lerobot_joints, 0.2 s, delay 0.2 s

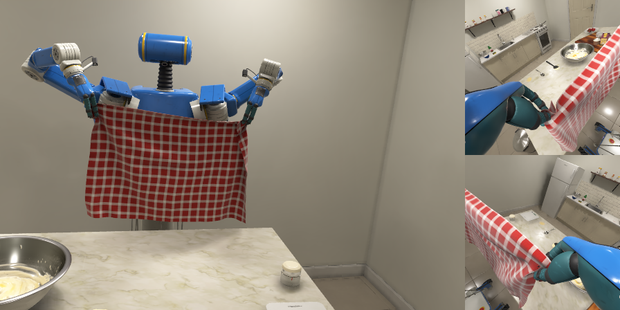R joints 74 126 -46 133 136 -67 23, 342 -259 453, -25 26 -93, 94 28 -17, 0, tips 15 43 125, 22 50 126, 2 48 124. L joints 64 133 -42 130 143 -64 11, 342 289 453, -24 -25 -94, -94 28 16, 0, tips 18 -48 122, 21 -61 124, 4 -46 125. Torso joints 763. Base. Camera 1777 -112 672, -94 24 -23, 22 97 8
{"right_j1.pos": 74.1, "right_j2.pos": 125.9, "right_j3.pos": -46.0, "right_j4.pos": 132.5, "right_j5.pos": 136.4, "right_j6.pos": -66.9, "right_j7.pos": 22.8, "right_grip.pos": 0, "right_thumb_x.pos": 14.6, "right_thumb_y.pos": 42.8, "right_thumb_z.pos": 124.9, "right_index_x.pos": 21.8, "right_index_y.pos": 50.1, "right_index_z.pos": 125.6, "right_middle_x.pos": 2.2, "right_middle_y.pos": 47.6, "right_middle_z.pos": 124.4, "left_j1.pos": 63.8, "left_j2.pos": 133.0, "left_j3.pos": -42.4, "left_j4.pos": 129.7, "left_j5.pos": 142.6, "left_j6.pos": -64.4, "left_j7.pos": 11.1, "left_grip.pos": 0, "left_thumb_x.pos": 18.1, "left_thumb_y.pos": -48.4, "left_thumb_z.pos": 122.4, "left_index_x.pos": 20.7, "left_index_y.pos": -61.3, "left_index_z.pos": 124.2, "left_middle_x.pos": 3.6, "left_middle_y.pos": -46.1, "left_middle_z.pos": 125.1, "t1.pos": 763.2, "forward.pos": 0.0, "left.pos": 0.0, "turn_left.pos": 0.0}

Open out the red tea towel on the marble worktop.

{"right_j1.pos": 74.1, "right_j2.pos": 125.9, "right_j3.pos": -46.0, "right_j4.pos": 132.5, "right_j5.pos": 136.4, "right_j6.pos": -66.9, "right_j7.pos": 22.7, "right_grip.pos": 0, "right_thumb_x.pos": 19.6, "right_thumb_y.pos": 78.8, "right_thumb_z.pos": 105.9, "right_index_x.pos": 17.6, "right_index_y.pos": 24.8, "right_index_z.pos": 112.5, "right_middle_x.pos": 5.3, "right_middle_y.pos": 38.0, "right_middle_z.pos": 118.9, "left_j1.pos": 63.9, "left_j2.pos": 133.0, "left_j3.pos": -42.4, "left_j4.pos": 129.6, "left_j5.pos": 142.6, "left_j6.pos": -64.5, "left_j7.pos": 11.1, "left_grip.pos": 0, "left_thumb_x.pos": 19.6, "left_thumb_y.pos": -74.7, "left_thumb_z.pos": 105.9, "left_index_x.pos": 20.0, "left_index_y.pos": -44.3, "left_index_z.pos": 117.3, "left_middle_x.pos": 5.5, "left_middle_y.pos": -35.0, "left_middle_z.pos": 117.8, "t1.pos": 763.3, "forward.pos": 0.0, "left.pos": -0.2, "turn_left.pos": 0.0}
